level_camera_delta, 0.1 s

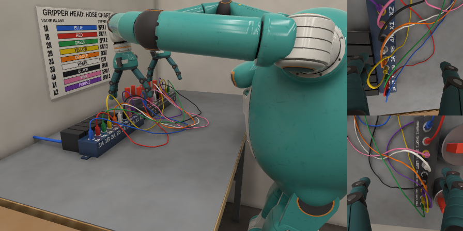R -45 227 1210, 11 99 -5, -93 12 36, 126, tips 0 -75 145, 12 74 147, -12 74 147. L -152 232 922, 11 99 -3, 92 -12 -36, 126, tips 0 75 146, 12 -74 146, -12 -74 147. Base. Camera 391, 0 32 95, 100 1 0

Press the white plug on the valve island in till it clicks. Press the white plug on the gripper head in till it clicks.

R500529500500500500499t500500501i500500500m500499500 L501530500500500500500t500500500i500499501m500500500 B500500500
